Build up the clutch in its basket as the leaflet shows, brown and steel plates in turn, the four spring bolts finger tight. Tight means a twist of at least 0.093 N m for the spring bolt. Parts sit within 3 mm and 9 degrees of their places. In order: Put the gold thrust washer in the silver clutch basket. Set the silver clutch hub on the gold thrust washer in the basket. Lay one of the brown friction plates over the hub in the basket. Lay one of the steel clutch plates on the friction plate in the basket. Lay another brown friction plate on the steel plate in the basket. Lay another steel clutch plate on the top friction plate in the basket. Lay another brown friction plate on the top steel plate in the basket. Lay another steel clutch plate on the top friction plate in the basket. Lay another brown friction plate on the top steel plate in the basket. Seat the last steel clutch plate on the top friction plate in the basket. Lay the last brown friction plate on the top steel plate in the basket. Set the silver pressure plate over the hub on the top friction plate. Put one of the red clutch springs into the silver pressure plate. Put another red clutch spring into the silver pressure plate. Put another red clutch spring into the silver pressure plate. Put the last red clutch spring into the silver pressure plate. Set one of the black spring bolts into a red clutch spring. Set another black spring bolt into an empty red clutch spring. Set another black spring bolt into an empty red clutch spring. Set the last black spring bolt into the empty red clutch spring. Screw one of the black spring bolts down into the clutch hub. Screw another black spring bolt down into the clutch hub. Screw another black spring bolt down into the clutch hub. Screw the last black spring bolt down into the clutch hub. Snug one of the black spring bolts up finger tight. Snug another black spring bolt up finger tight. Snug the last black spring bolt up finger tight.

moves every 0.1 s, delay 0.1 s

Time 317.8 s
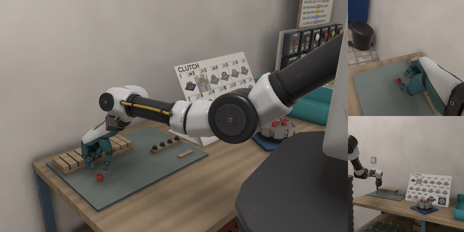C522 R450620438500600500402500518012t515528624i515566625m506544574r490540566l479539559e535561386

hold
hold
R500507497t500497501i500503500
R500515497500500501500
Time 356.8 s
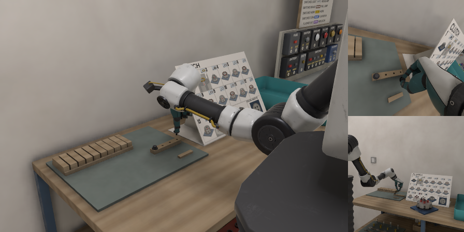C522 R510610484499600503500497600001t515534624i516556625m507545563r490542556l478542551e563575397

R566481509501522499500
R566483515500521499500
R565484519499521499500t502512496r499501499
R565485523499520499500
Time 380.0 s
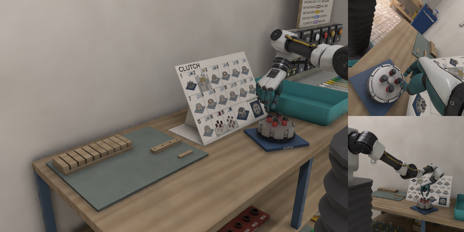C522 R591604511500600500423500436009t515530624i515564626m506543574r490540566l479539560e627548453

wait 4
R501498497
hold
hold
hold
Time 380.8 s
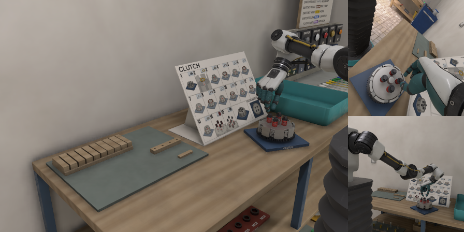C522 R592604511500600500423500436009t515530624i515564626m506543574r490540566l479539560e627548453

R500504497t500499500
R501510497
R501511497
R501507498
R500503497
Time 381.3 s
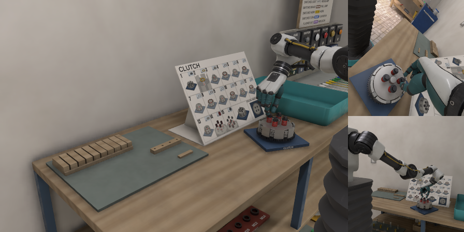C522 R592607510500600500423500436009t515529624i515564626m506543574r490540566l479539560e627548453

hold
hold
hold
hold
R500498499500503499500t500504500i500494500
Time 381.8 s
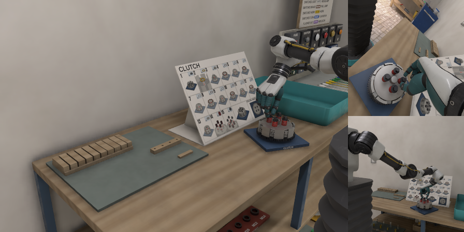C522 R592609510500600500423500436010t515529624i515564626m506543574r490540566l479539560e626548453

R500498499500506499500
R500497499500505500500t500504500i500494500
R501498498501504500500t500504500i500499499
R500498499501512500500t500504500
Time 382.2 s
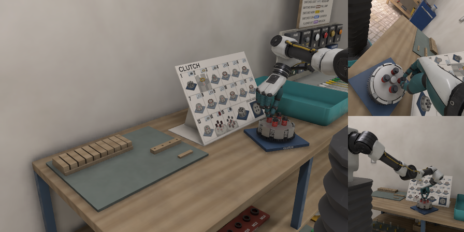C522 R592609511501600500420500440004t515533624i516559626m506543574r490540566l479539560e628550452

R500499499500524500500t500502500
R501498498500536500500t500503499i501493499
R501498498500543501500t501508497i502487497m500500497r500500497l500501498
R500498498500547501500t502512496i503483495l501500497
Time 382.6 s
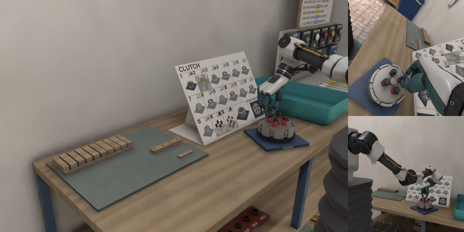C522 R592609511501600500406501466002t515535624i516559625m506544574r490540566l479539560e638559447

R500499498500549501500t503513495m500500497r500500497l501501497
R501499498501550500500t503514495m500500497r500500497l501501497
R501499498501552500500m500500497r500500497
R500499498500553500500m500500497r500500497l500500498
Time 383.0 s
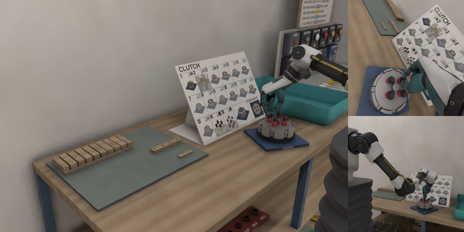C522 R592608511500600500405500533000t514535624i517557626m506544570r490540562l479540556e652570435

R500499498500554500500t503513496m500500497r500500497l500500498
R500499499500555499500
R500499499501558499500m500500497r499501498l500501498
R500499498501559499500
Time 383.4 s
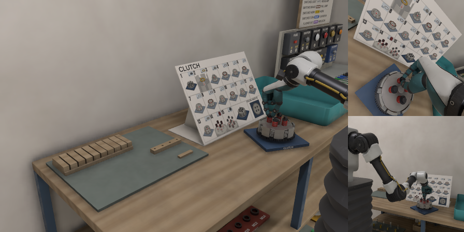C522 R592608511499600499452500588000t514535624i517557626m506544567r491540558l479540553e645578424

R500499498500558499500m500500497l500501498
R500499498499560499500m500501498r500501499
R500499498499560498500
R500499498500559498500
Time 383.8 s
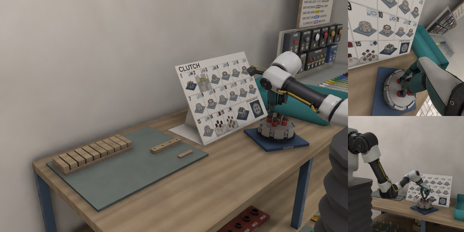C522 R592609511498600500532501595001t515535624i517557626m506544563r490541557l478541551e625578420

R500498497500559498500t503514496r500502499
R500498497500558499500
R500498497499550499500
R500498498499541499500
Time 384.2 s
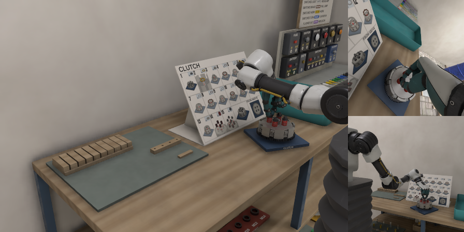C522 R592609511499600501586500550001t515535624i517556626m506545563r490543556l478541551e609566429

R500498498499536500500
R500498498500528500500
R500498498500515500500
Rt504515495
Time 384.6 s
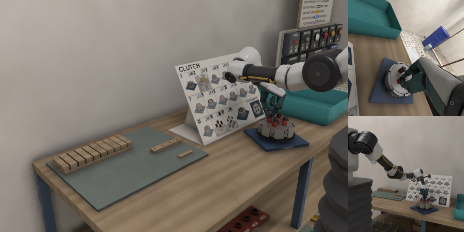C522 R592609511500600500600500495001t515535624i517556626m506545563r490543556l478541551e601550440

hold
hold
R500497498500494500500t502508498i501493498
R500496499500486500500t499500500i500499500
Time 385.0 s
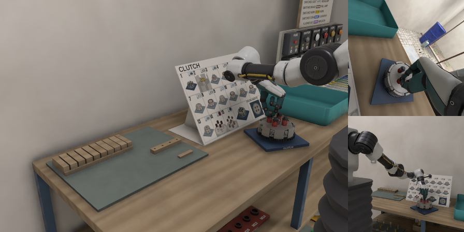C522 R592609511500600500599500488001t516535624i517556626m506545563r490543556l478541551e600548441

R500496499500474500500t499498500i500502500
R500496499501463500500t499496500i500504500
R500498498501456500500t499494499i499507499m500500502r500499502l500499501
R501498498500450500500t500496500m500500504r500496504l500498505
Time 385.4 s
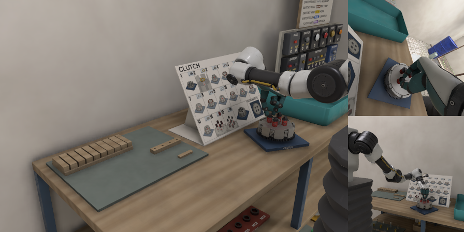C522 R592608511500600500598500520005t515532625i517559626m506545563r490543556l478541551e605560434

R501499499500446500500t500499500m500499504r500499505l500499504
R501498500501445500500i499501500m500499507r500499503
R500499499501445500500m500500504r500501504l501500502
R499498499501445500500m500501504
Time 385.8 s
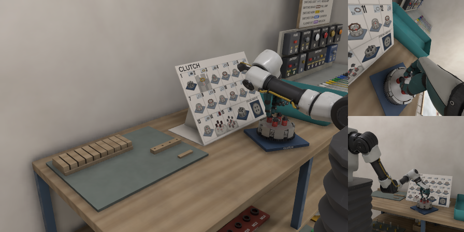C522 R592608511500600500560501580010t515529624i516565625m506544568r490541561l478540555e618575422

R499499499500445500500m500500502r500501503l500500502
R499499500500445500500m500500502r500500502l500500502
R499499500500445501500m500500502
R499498499500446501500m500500502r500499501l500500502
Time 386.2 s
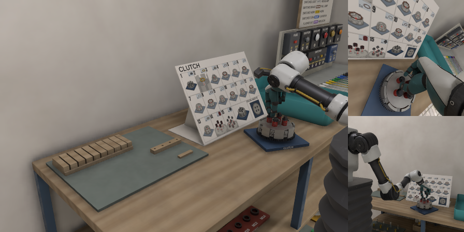C522 R592608511501600500487500599010t515529624i515565625m506544572r490542564l478540557e636580420

R499498499499446501500r500499501
R499498499499447501500
R499498499499447501500l501499501
R499499499499447501500
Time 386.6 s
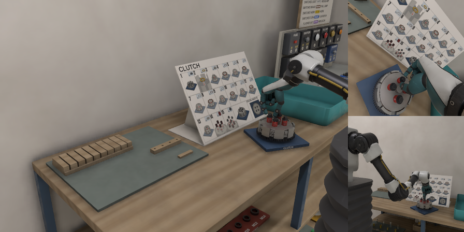C522 R592608511501600500423500563010t515529624i515565625m507544574r490540566l478540559e651574429

R499499499499450501500
R499499499499454501500
R500499499499464500500
R500498498499479500500
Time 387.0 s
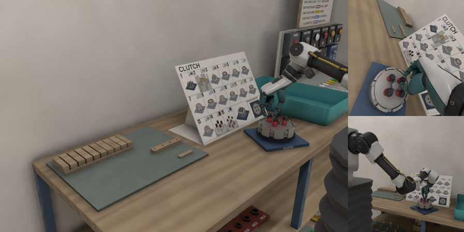C522 R592609511501600501400501499010t515529624i515565625m507544574r490540566l479539560e647565441

R500498498
hold
hold
R500497499500502500500t500505500i500495500
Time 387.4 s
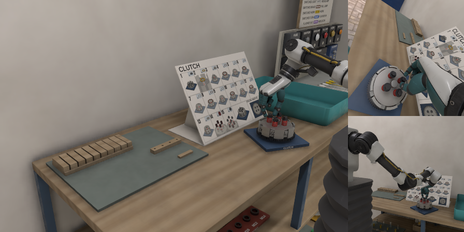C522 R592609511500600500402500480010t515529624i515565625m507544574r490540566l479539560e643562444

hold
R500497499500502500500t500505500i501495500
R500498498500503500500t500504500i501495500
R500498498500512500500t500499500i501495500
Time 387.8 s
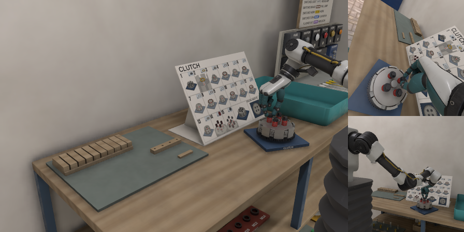C522 R592609511500600500402500482004t515533625i516560625m507544574r490540566l479539560e643562444

R500498499501524500500t500501500i500498500
R501499499501537500500t500507498i500495498m500500499l500500499
R501499498500547500500t501514496i501491496m500500497r500500497l500500497
R500498498500551500500t502516495i502487495l501500497
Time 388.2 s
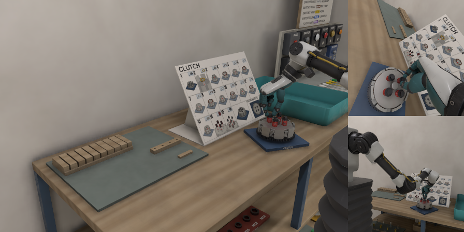C522 R591609511501600500401501513002t515534625i516558626m507544574r490540566l479539560e650567439

R499498499500552500500t503514495m500500497r500500497
R499498499501554500500i502485495m500500497r500500497l501501497
R500498499501557500500m500500497
R500498498501558500500i502486495m500500497r500500497l500500498
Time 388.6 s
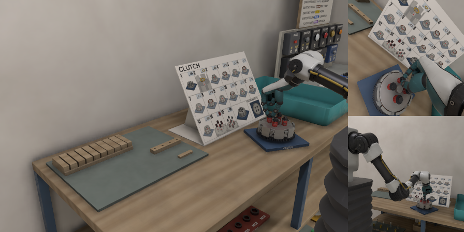C522 R592609511500600499427501568000t514536624i516558625m507544571r490540562l479539557e649576427

R500498498500558499500m500500497r500500497l500500498
R500498498500558499500
R500498499500558499500m500500497r499501498l500501498
R500498498500558499500
